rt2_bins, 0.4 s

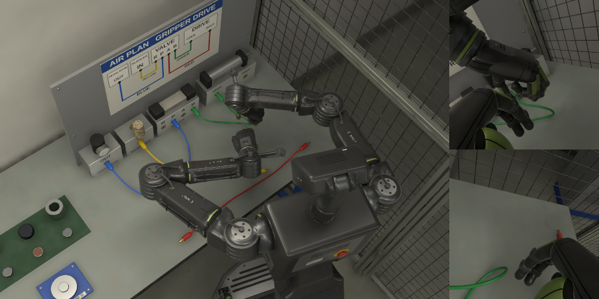R 537 -8 137, 18 18 -97, -13 -97 -21, 30, tips 15 24 125, 24 69 125, 6 70 125, -10 40 66, -22 39 59. L 419 14 151, 22 -29 -93, -97 6 -25, 30, tips 15 -24 124, 24 -69 125, 6 -69 125, -10 -40 66, -21 -39 60. Base. Camera -412 532 1856, 43 -22 -88, -34 -94 6

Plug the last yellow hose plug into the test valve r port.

0 128 128 128 128 128 128 176 128 128 128 128 128 128 128 128 128 128 128 128 128 128 128 128 128 128 128 128 128 176 128 128 128 128 128 128 128 128 128 128 128 128 128 128 128 126 102 119
